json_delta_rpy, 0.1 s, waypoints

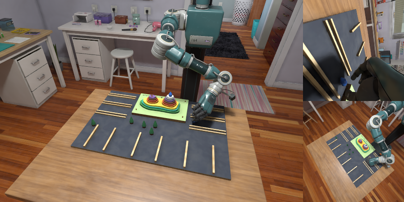R 553 25 45, 2 -62 -79, 100 3 0, 14, tips 15 27 124, 15 67 126, 6 44 74, -10 40 66, -21 39 60. Camera 1282 -30 667, -78 -17 -60, -21 98 0

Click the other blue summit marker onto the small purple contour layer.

{"arm": {"position": {"x": 0.2, "y": -0.1, "z": -2.2}, "rotation": {"roll": 0.3, "pitch": -0.1, "yaw": 0.7}, "thumb": {"thumb_x": 0.1, "thumb_y": 0.2, "thumb_z": 0.2}, "index": {"index_x": -0.1, "index_y": -0.3, "index_z": 0.0}, "middle": {"middle_x": 0.0, "middle_y": 0.1, "middle_z": 0.2}, "ring": {"ring_x": -0.3, "ring_y": 0.1, "ring_z": -0.6}, "little": {"little_x": 0.6, "little_y": -0.1, "little_z": -0.6}}}
